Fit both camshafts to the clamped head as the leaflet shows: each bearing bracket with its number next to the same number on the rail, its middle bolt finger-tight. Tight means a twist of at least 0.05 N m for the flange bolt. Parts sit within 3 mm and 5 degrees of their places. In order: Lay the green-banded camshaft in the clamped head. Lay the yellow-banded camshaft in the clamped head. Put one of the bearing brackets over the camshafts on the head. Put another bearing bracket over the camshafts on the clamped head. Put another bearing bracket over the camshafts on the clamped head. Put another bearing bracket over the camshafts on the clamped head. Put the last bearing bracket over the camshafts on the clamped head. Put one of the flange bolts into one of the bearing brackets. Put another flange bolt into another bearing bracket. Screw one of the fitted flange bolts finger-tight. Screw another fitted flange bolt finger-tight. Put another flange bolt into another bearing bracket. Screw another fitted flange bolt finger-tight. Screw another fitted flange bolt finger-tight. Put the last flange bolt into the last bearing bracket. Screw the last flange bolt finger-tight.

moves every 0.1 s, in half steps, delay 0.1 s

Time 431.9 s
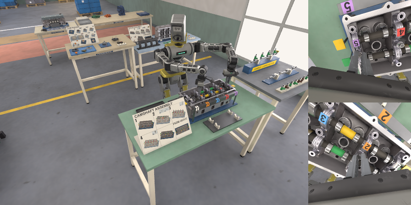C538 R590710553500600500471500404009e527662589 L661710589500600500400500501009e671655661

hold
R500500500500500500514 L502498499500500500514
R500500500500500500509 L502498499500500500509
L500500500
R500500500
R500500500500482500500 L500500500500482500500
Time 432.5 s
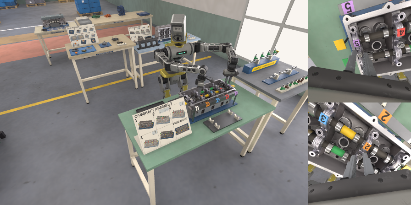C538 R590710553500600500471500404018e527662589 L661710589500600500400500501018e671655661

R500500500500438500500 L500500500500436500500
R500500500500400500500 L500500500500400500500
R500500500500386500500 L497500499500386500500
R502500499500384500500 L498500501500384500500e498488501
R500500500500384500500 L500500500500384500500
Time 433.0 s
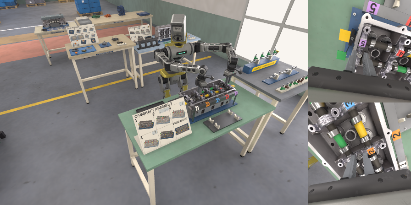C538 R590710553500600500543500410018e527662589 L661710589500600500426500433018e671654661

R501500502500382500500 L500500500500384500500
R501500502500382500500 L500500500500382500500
R500500500500384500500 L500500500500384500500
R500500500500384500500 L500500500500384500500
R499500498500384500500 L500500500500384500500e497488499
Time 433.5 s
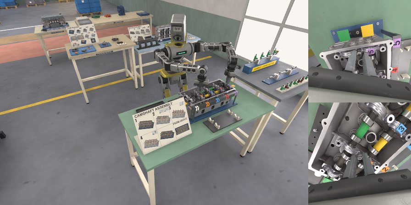C538 R590710554500600500600500497018e527662589 L661710589500600500525500403018e671653661

R499500498500384500500 L500502500500384500500e496486500
R499502498500384500500 L500502500500384500500e497490499
R502500499500384500500 L500500500500384500500
R500500500500384500500 L500500500500384500500
R498502501500384500500 L499502503500384500500
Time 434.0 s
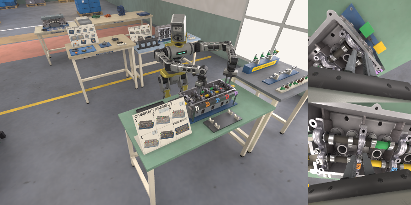C538 R590710553500600500549500587018e528662590 L661710589500600500597500478018e670650661

R498500501499384498500 L499500503500382500500
R500500500499384498500 L500498500500382500500e496486500
R500500500500384500500 L500498500500384500500
R502500499500384500500 L500500500500384500500
R502498499500382500500 L502500499500384500500
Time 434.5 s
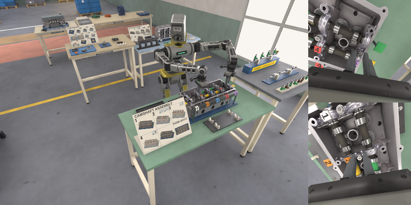C538 R590710553500600500455500589018e527662589 L661710590500600500572500569018e669648661

R502500499500382500500 L502500499502384499500
R500500500500384500500 L500498500500384500500
R500500500500384500500 L500500500500384500500e493482499
R498500501500402500500 L500500500500402500500
R498500501500446500500 L499500498500446500500
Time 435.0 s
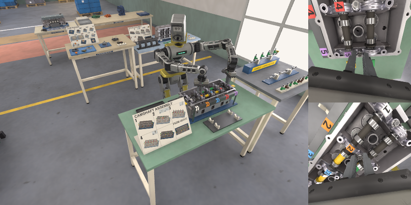C538 R590710553500600500400500491018e528662589 L661710590500600500464500593018e668644661

L500500500
hold
hold
R500500500500500500482 L500500500500500500482
hold
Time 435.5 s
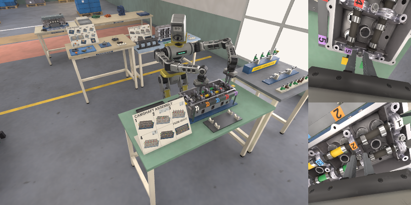C538 R590710553500600500403500477018e527662589 L661710589500600500450500587018e668644661

L500500500
R500500500
R500500500500518500500 L500500500500518500500
R500500500500564500500 L502500499500562500500
R500500500500600500500 L500500500500600500500
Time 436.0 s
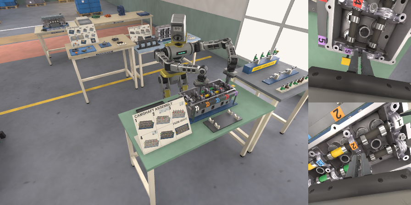C538 R590710553500600500401500488009e527662589 L661710590500600500461500592009e668645661

R500500500501614502500 L500500500500614500500
R500500500501616502500 L500500500500616500500
R500500500500616500500 L500500500500616500500
R500500500500616500500 L500500500500616500500
R500500500500618500500 L500500500500616500500e503504501
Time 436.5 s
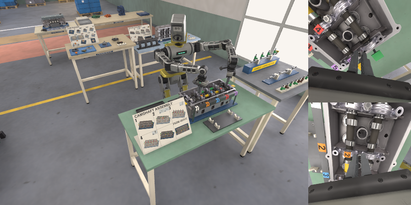C538 R590710553500600500442500581009e528662590 L661710589500600500561500579009e670648661

R500502500498618501500 L500500500500616500500e501502502
R500502500500616500500 L500500500500618500500
R500502500500616500500 L500500500500618500500
R500502500500616500500 L500500500500616500500
R500500500500616500500 L500500500500616500500
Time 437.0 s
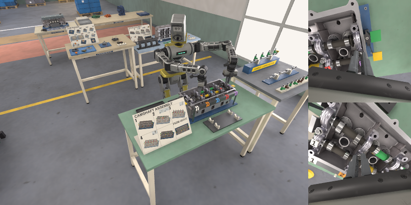C538 R590710553500600500546500589009e527662589 L661710589500600500598500482009e670651661

R500500500500616500500 L500500500500616500500
R500500500500616500500 L500500500500616500500e500502500
R502500499500618500500 L500500500500616500500
R500500500500618500500 L500500500500616500500
R500500500500616500500 L500500500500616500500
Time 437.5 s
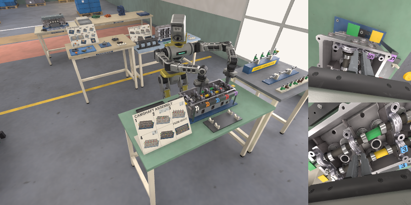C538 R590710553500600500600500500009e527662589 L661710590500600500530500404009e671652661

R500500500500616500500 L502500499500616500500
R500500500500616500500 L502500499500616500500
R500500500500616500500 L502500499500616500500e500500500
R502500499500616500500 L502500499500616500500
R502502499500616500500 L502500499500616500500
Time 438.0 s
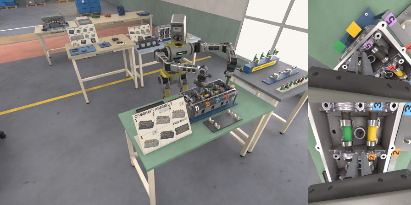C538 R590710553500600500547500412009e528662590 L661710590500600500429500430009e671654661

R500502500500616500500 L502500499500616500500
R500502500500600500500 L502500499500598500500
R500502500500554500500 L502500499500554500500
R500502500500516500500
L502500499500502500500
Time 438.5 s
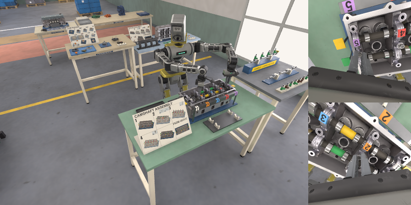C538 R590711553500600500471500404009e528662590 L661710590500600500400500500009e671656661

hold
hold
R502502499500500500514 L502500499500498500514
R502502499500500500509 L502500499500498500509
hold
L500500500500500500500
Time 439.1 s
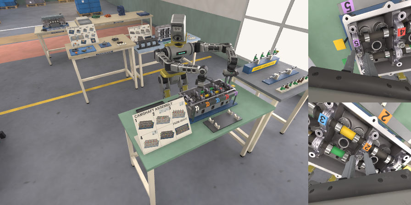C538 R590711553500600500470500405018e528662590 L661710589500600500400500500018e671656661

R498498501500482500500 L500500500500482500500
R500498500500436500500 L500500500500438500500
R499498498500400500500 L498500501500400500500e498488501
R499500498500386500500 L498500501500386500500
R499500498500384500500 L499498498500384500500
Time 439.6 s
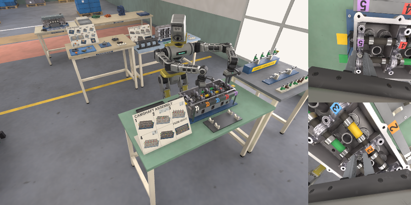C538 R590711553500600500522500402018e528662590 L661710590500600500413500450018e671654661

R500500500500384500500 L500500500500384500500
R500500500500384500500 L500500500500384500500
R500498500500384500500 L500500500500384500500
R500498500500384500500 L499500498500382500500e497488499
R500498500500384500500 L500500500500382500500
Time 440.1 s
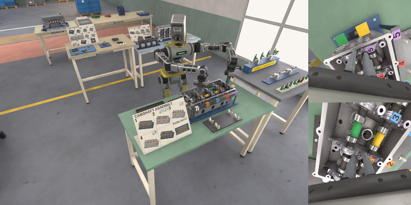C538 R590710553500600500597500474018e528662590 L661710589500600500504500400018e671653661

R500500500500384500500 L498500501500384500500
R502500499500384500500 L499502503500384500500
R503498501500382500500 L500502500500384500500
R501498502500382500500 L501502502500384500500e498488501
R498500501500384500500 L500500500500384500500
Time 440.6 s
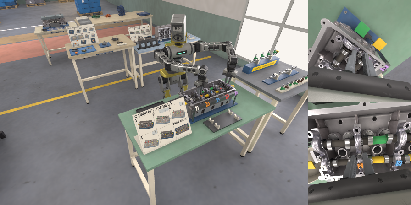C538 R590710553500600500567500574018e528661590 L661711590500600500591500458018e670651661

R497500499500384500500 L499500498500384500500
R500500500500384500500 L500502500500384500500
R502500499500384500500 L500500500500384500500
R500498500500384500500 L501498502500384500500e496486500
R500500500500384500500 L500500500500384500500
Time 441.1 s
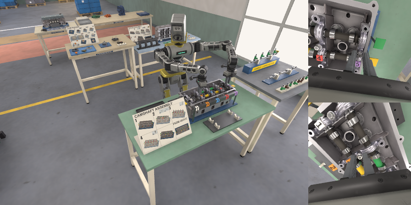C538 R590710553500600500465500594018e528662590 L661711590500600500580500560018e670648661

R500500500500384500500 L499500498500384500500
R500500500500384500500 L500500500500384500500
R500500500500384500500 L500500500500384500500
R500500500500384500500 L500500500500384500500
R500500500500402500500 L500500500500400500500e492486497
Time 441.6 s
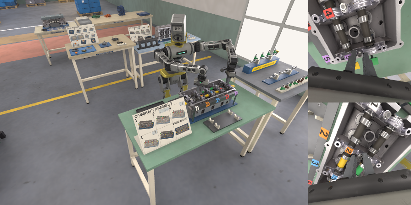C538 R590710553500600500401500513018e528662590 L661711590500600500483500599018e669646661

R500500500501446502500 L500500500500446500500
R500500500 L500498500500484500500
R500500500500498500500
L500500500
hold
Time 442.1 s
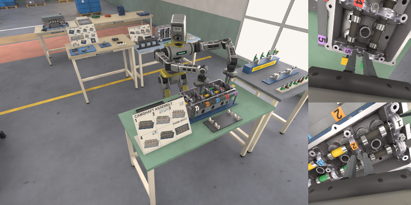C538 R590710553500600500403500478018e528662590 L661710590500600500450500587018e668644661

R502500499500500500482 L500502500500500500482
hold
R500500500 L500500500
hold
R500500500500518500500 L500500500500518500500
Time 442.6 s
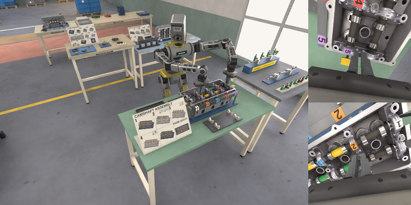C538 R590710553500600500403500478009e528662590 L661711590500600500450500587009e668644661

R500500500500564500500 L502500499500564500500
R500500500500600500500 L502500499500600500500
R500498500500614500500 L502500499500614500500
R500498500500616500500 L502500499500616500500
R502500499500616500500 L502502499500616500500
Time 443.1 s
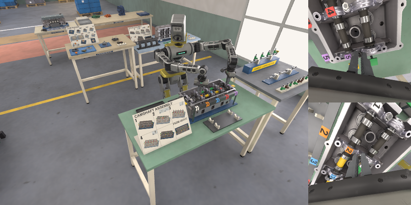C538 R590710553500600500413500550009e528662590 L661711590500600500522500597009e669648661

R502500499500616500500 L502502499500616500500e502504499
R502500499500618500500 L502502499500616500500
R504500498500618500500 L502502499500616500500
R504500498498616501500 L502502499500616500500
R503500497498616501500 L502502499500618500500
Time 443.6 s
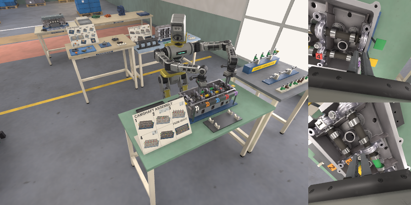C538 R589710553500600501494499600009e528662590 L661711589500600500593500536009e670649661

R503500497497616499500 L502502499500618500500
R505500496497616499500 L502502499500616500500
R505500496497618499500 L502502499500616500500e501502502
R502500495497618499500 L502502499500616500500
R502500495497616499500 L502502499500616500500
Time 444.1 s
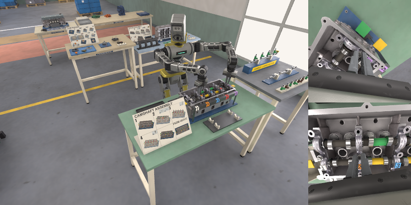C538 R590710554500600501591500542009e528662590 L661711589500600500567500426009e670652661

R502500495498616501500 L502502499500616500500
R502500495498618501500 L502500499500616500500
R502500495498618501500 L502500499500616500500
R502498495498616501500 L502500499500616500500e500502500
R500498496498616501500 L501500497500616500500
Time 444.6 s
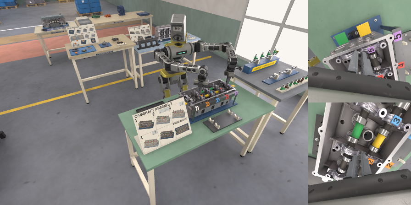C538 R590710554500600501579500439009e528662590 L661711590500600500465500406009e671654661

R500498496498616501500 L501500497500618500500
R500498496498616501500 L502500499500618500500
R500498496498618501500 L502500499500616500500
R501498497498600501500 L502500499500598500500e500498500
R501498497498554501500 L502500499500554500500
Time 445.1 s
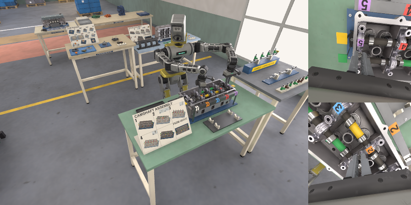C538 R590710553500600500484500401009e528662590 L661711590500600500401500486009e671655661

hold
R499498498499502498500
hold
hold
R499498498500500500514 L502500499500500500515
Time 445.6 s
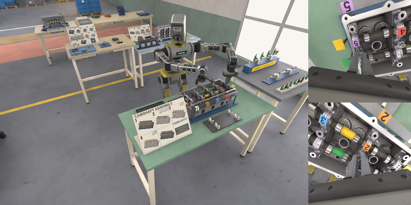C538 R590710553500600500469500405009e528662590 L661711590500600500400500501009e671655661

R499498498500500500509 L502500499500500500509
hold
hold
R501502502500480500500 L499500498500480500500
R503502501498436501500 L499500498500436500500
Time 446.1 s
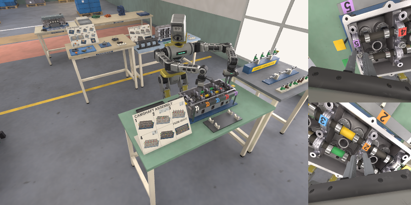C538 R590710553500600500471500404018e528662590 L661711589500600500400500500018e671655661

R500502500498400501500 L500500500500400500500
R500500500500386500500 L498498501500386500500
R500500500501384502500 L498500501500384500500
R503502501500384500500 L500500500500384500500e499490503
R501502502500384500500 L500500500500384500500e499488503
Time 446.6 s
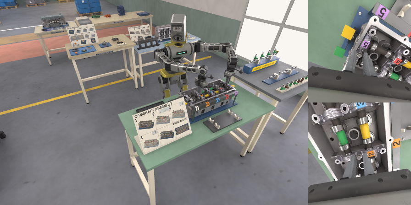C538 R590710553500600500561500421018e528662590 L661711589500600500442500418018e671654661

R498500501500384500500 L498500501500384500500e499490503
R499500498500384500500 L499502503500384500500
R499498498500384500500 L501500502500384500500
R500498500500384500500 L502500499500384500500
R500500500500384500500 L502500499500384500500
